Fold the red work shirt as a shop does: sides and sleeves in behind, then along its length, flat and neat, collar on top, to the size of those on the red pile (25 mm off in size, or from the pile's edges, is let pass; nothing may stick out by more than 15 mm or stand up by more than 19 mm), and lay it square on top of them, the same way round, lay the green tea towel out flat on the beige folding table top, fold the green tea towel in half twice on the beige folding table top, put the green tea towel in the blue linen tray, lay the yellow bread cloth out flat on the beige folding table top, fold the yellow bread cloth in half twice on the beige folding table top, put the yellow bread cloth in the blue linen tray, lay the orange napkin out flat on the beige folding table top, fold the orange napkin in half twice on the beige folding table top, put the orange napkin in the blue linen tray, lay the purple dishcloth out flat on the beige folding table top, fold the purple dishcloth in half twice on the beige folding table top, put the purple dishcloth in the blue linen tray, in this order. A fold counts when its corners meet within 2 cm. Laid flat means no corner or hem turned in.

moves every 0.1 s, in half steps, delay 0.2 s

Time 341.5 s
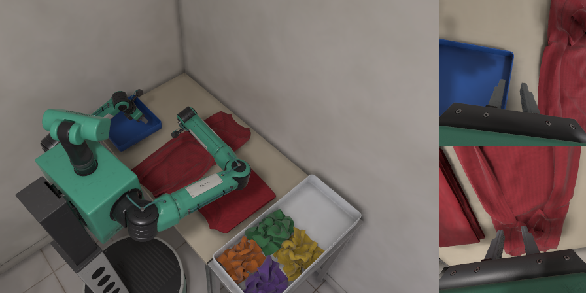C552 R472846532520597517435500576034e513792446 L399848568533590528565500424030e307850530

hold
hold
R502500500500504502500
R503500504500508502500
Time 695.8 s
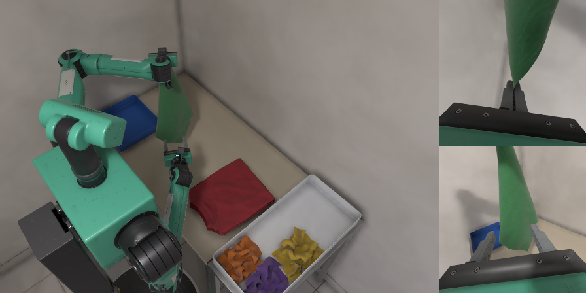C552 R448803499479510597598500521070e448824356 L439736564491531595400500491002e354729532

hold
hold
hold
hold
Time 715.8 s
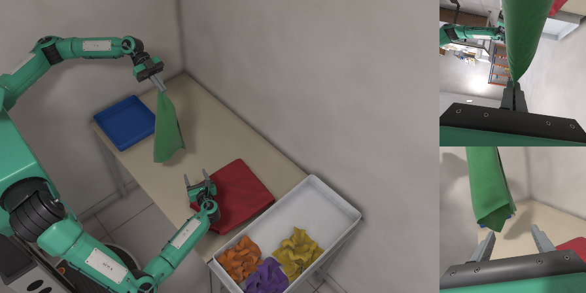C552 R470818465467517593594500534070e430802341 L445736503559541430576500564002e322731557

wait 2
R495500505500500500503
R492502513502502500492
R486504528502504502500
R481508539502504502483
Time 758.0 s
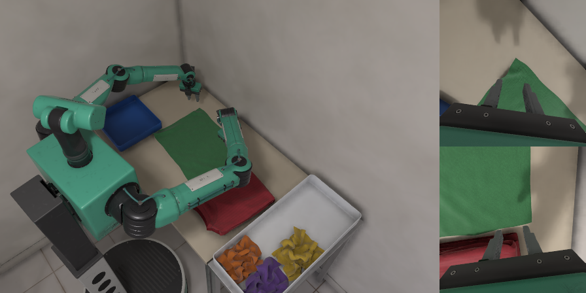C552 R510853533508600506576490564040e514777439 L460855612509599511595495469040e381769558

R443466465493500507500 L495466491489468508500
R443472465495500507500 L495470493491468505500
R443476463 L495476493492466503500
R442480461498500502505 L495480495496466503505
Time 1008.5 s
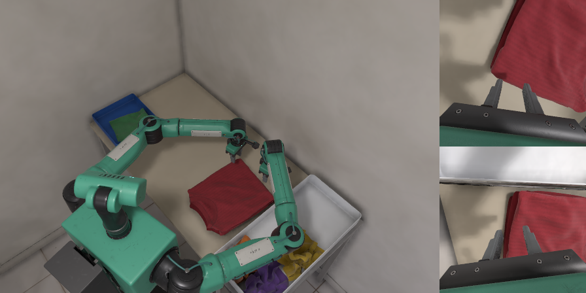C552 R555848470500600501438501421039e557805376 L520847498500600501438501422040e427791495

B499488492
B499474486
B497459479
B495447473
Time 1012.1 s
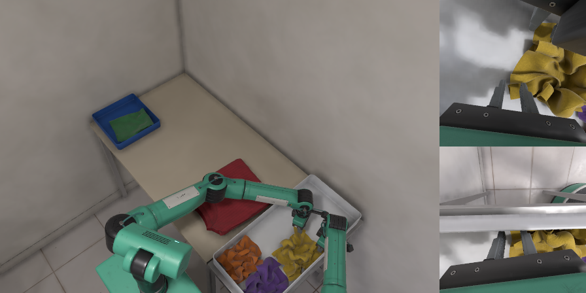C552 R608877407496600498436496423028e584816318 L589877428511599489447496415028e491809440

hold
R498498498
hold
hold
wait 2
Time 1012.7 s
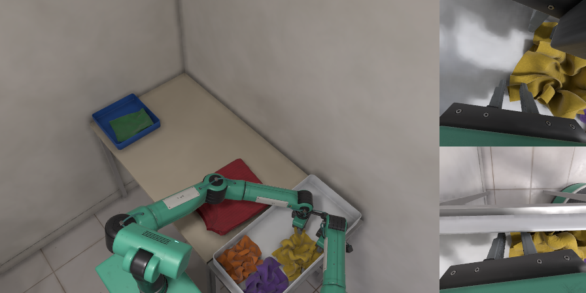C552 R608877407497600498436496423028e584816318 L589877428511599489447497415028e491809440

hold
R500496498
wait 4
R496502501 L496502501
R496506501 L496506501
R498510498 L498510498
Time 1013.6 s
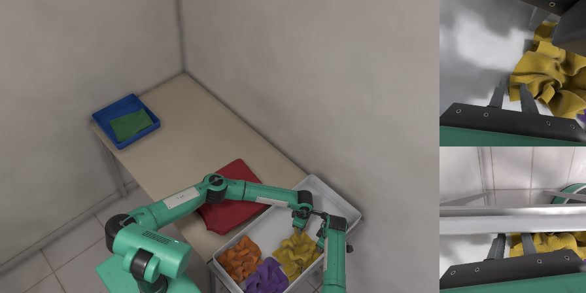C552 R608877407497600498436496423028e584816318 L589877428511599489447497415028e491809440

R498512498 L498512498
R498510498 L496510499
R498506500 L496508501
R498502500
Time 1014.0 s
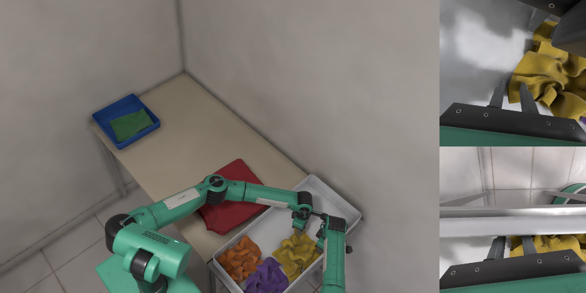C552 R608879407497600498436497423028e584817318 L590880428511599489447497415028e491810439

hold
hold
hold
hold
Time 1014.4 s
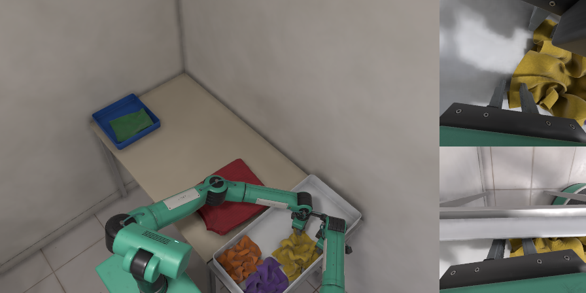C552 R608880407497600498436496423028e583817318 L589881428511599489447497415028e491811439

hold
R496500499 L498500498
R496502499 L498502498
R498504498 L498504498
R498504500 L496504501
R498504500 L496504499
R498504500
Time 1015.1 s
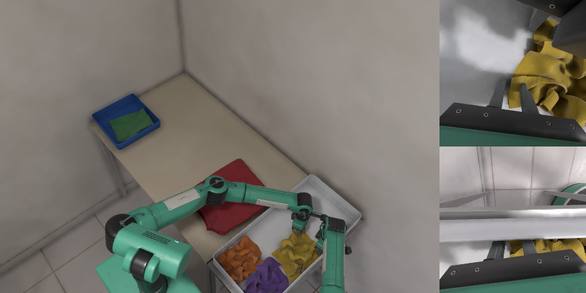C552 R608881407497600498436496423028e583818318 L590882428511599489447497415028e491811438

R498504498
R498506498
hold
R498504498
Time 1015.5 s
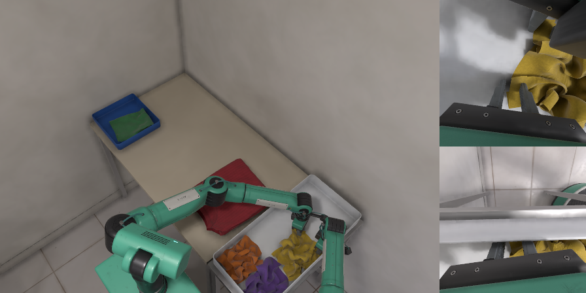C552 R608882407497600499436497423028e583818318 L590882428511599489447497415028e491811438

L498506500
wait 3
L498504498
R498504498500502500497 L496504499500498498497
R496504499500502502497
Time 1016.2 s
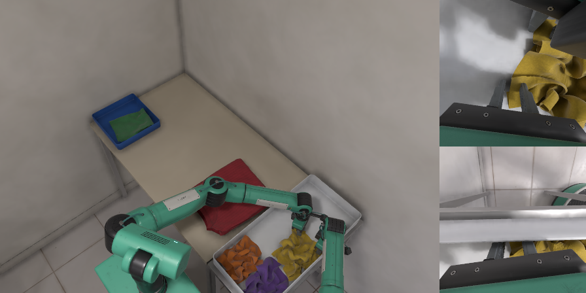C552 R608882407497600499436497423028e583818318 L590882428511599489447496415028e491811438

R495504497498500502496 L496504499500500500496
R493504495 L495504497
R493504495498500500496 L495504495500500500496
R495504495 L493504495498500500500
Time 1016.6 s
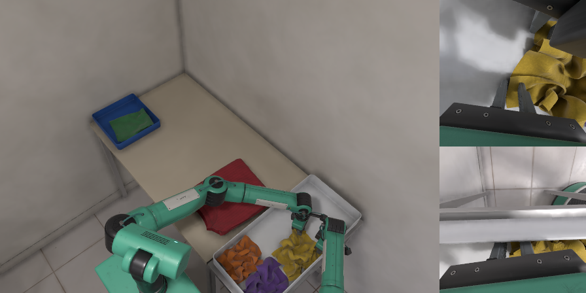C552 R608882406496600499436497424022e583818318 L589882428512599489448496415021e491811439

R495502495498500502496 L493504495498500500497
R495504495
R495504495498500502497 L494504497498500502497
R493504493496500503500 L493504495
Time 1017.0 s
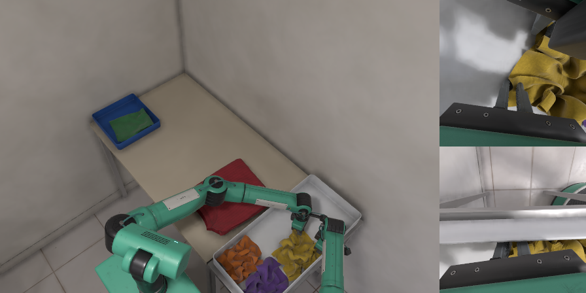C552 R607882406496600498436496423014e583818318 L589881427511599488447495415014e491811439

R493504493496500503497 L495504495498500502497
R495502495496500503500 L495504495496500503500
R495504495497500505497 L495504497496500503497
R495504495497500505500 L494504497496500503500
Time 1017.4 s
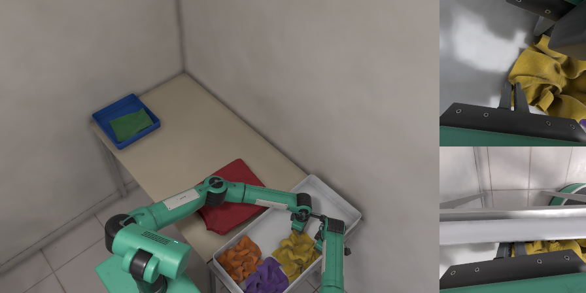C552 R607882405495600497436494424006e583818318 L589881426510599487448494415006e491812439

R495502495495500505500 L494504497494500503500
hold
R496504499
hold
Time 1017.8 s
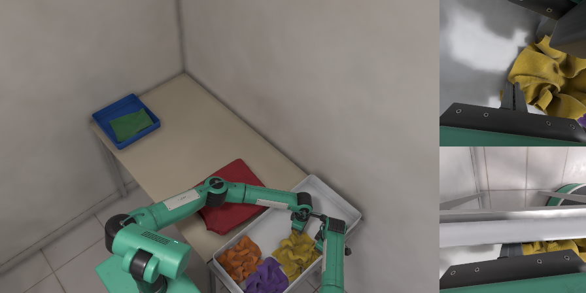C552 R606882404492599493436490424000e583818319 L588881426508598483448490415002e491812438

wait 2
R496500501 L496500499
R496494501 L496494499
R496484501 L494486501
R496474501 L492474503
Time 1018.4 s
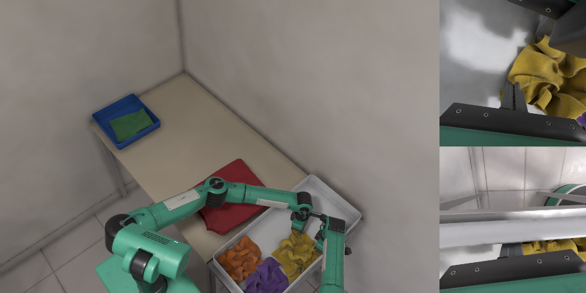C552 R606882404492599493436489424000e583818319 L588881426508598483448489415002e491812438

R492466503502502498500 L489464508502504500500
R492462503503504495500 L487460510506506499500
R495458505505506493500 L486460514508510501500
R495458505505506493500 L486460514508510501500
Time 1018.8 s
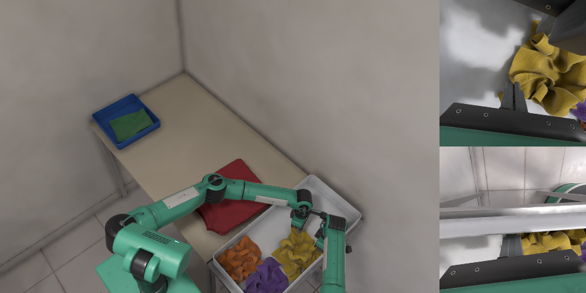C552 R605877405493600494435491424000e584816319 L587876427508598484446490416002e490810441

R493462505505506493500 L486462514508512501500
R493464505503506495500 L484462514508510501500
R492468503503506495500 L486468514506510501500
R494472503503504495500 L487474512506508499500
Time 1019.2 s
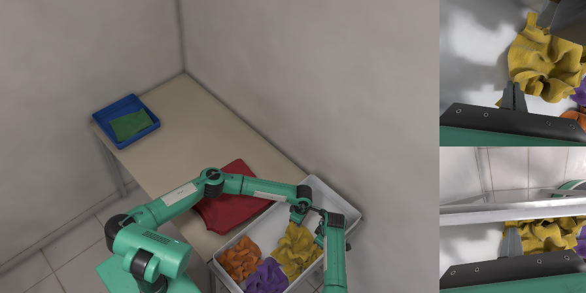C552 R605869406497600498432496427000e585813316 L584868430506599489440495420002e488805444

R496480501 L491480507504506499500
R496486501502502498500 L492486503
L494494503502502500500
hold
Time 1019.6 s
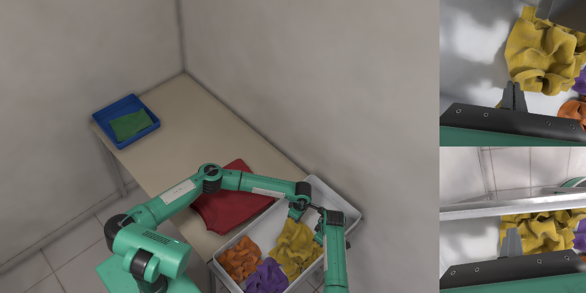C552 R604864406500600500430499429000e586811315 L583864432506600493436498423002e487801447

hold
hold
hold
L498498498
hold
L498498498
L498498498
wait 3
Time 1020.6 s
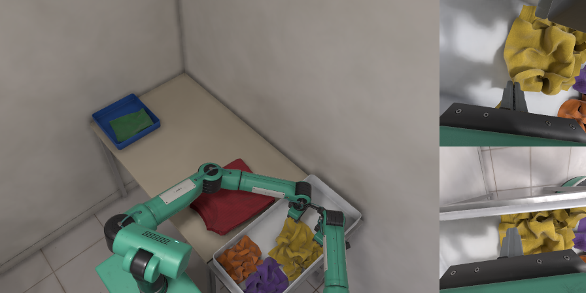C552 R604864406500600500429500429000e586811315 L582863432506600493436499423002e487801447

hold
R498498502 L495494505
R497498505500500500508 L493490509500502500500
R495498507500502500500 L489484520500504498500
R495498509500502500512 L486478528498506498500
R496496513500502500500 L483472537498506498500
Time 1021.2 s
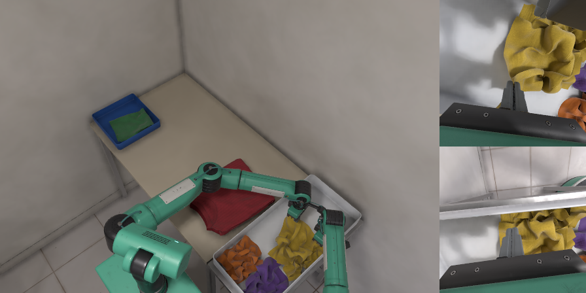C552 R604864407500600500429500429006e586811315 L582862433506600493435499424002e486800448

R494496515500502500506 L481468541498506498500
R494498517 L480466543499508496500
R494498515500504498506 L480466543499508496500
R494498515 L480468543498508498500
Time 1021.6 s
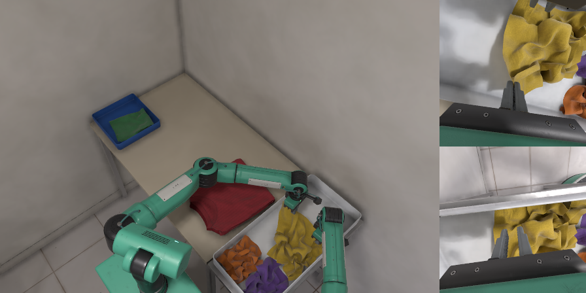C552 R603864410500600500428500430018e585811318 L579857441507599492432498427002e482798452

R494498515500504500504 L479468541498508498500
R494498515 L481472537498508498500
R495498511502502500500 L483474535500506498500
R497498506 L487482522
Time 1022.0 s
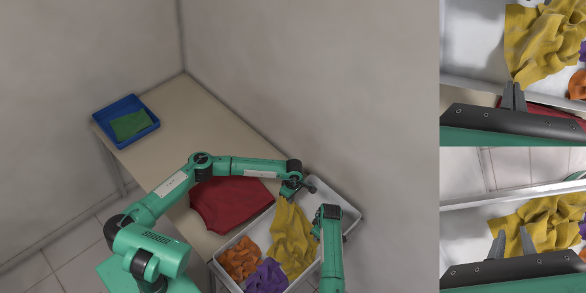C552 R602864414500600500426499432028e584811322 L575850451508599490427499432002e476795458

R498498502 L492486513500502498500
hold
R498498500500500500505
L498498498
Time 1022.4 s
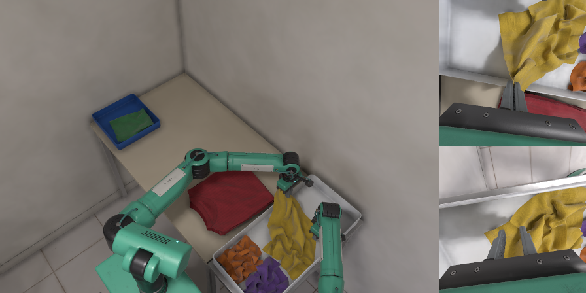C552 R602864415500600500426500433028e584811323 L573847455509599489426500433002e474794459

hold
R498498498500500500497
hold
hold
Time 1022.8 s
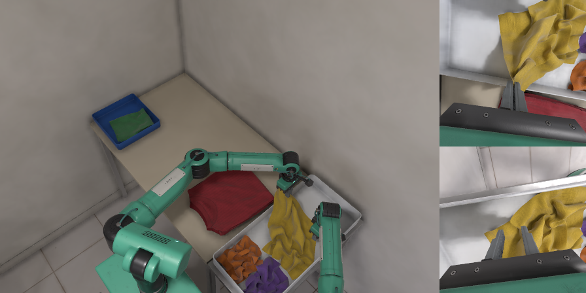C552 R602864415500600500426500433030e583811323 L573847455509599489426500433002e474794460

R499488506500496500500
R502478514498492500500
R506464527498484500500
R509454537498478502503
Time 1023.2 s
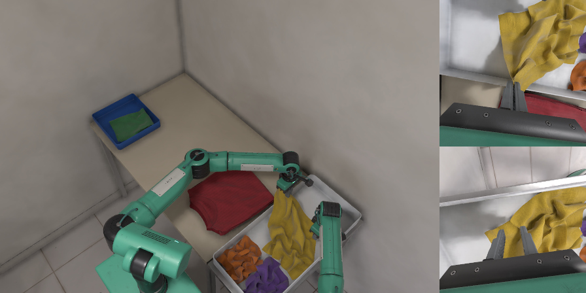C552 R602863416500600500427500431030e583810324 L573847455509599489426500433002e474794460

R510446543498474502500
R510448541496476503500
R506458531498480500495
R503472520500486500500
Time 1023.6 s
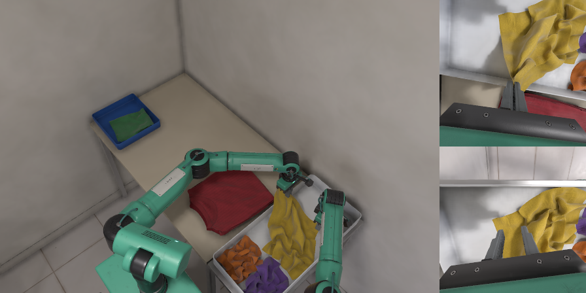C552 R605854424498600498439497421033e580804334 L573847455509599489426500433002e474794460

R501486506
hold
hold
hold
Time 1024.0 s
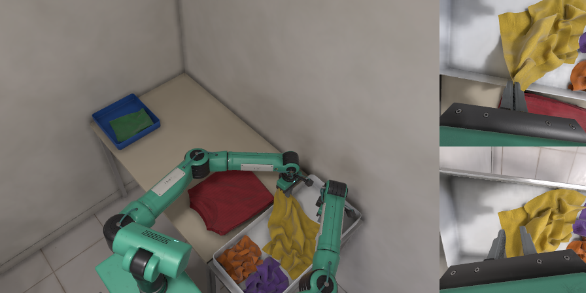C552 R606849428498600497446496416028e576799341 L573847455509599489426500433002e474794460

hold
R498498498
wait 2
R498500498
R498504498e492506513 Le509506495
R498512498e492514513 L498496498e509510495
R498520498e493522511 Le509514495
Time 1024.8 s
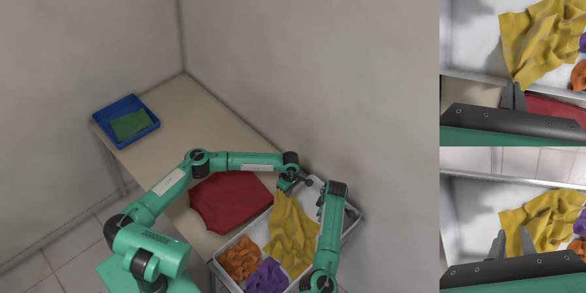C552 R606849428498600497446497416028e576799341 L573847455509599489426500433002e474794460

R497526496e493530511 Le509516495
R497530496e493530511 Le509514495
R497534496e493528511 Le509512495
R498528498e493526511 Le509514495
